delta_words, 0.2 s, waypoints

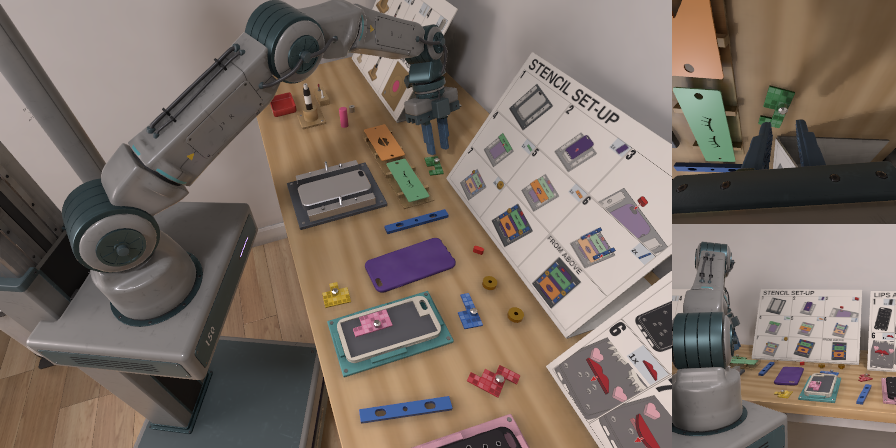R 171 594 779, 15 94 -30, 90 0 44, 26. Camera 644, -8 73 68, 99 11 0

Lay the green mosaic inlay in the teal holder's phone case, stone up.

R right 1 down 28 near 2 tipaway 0
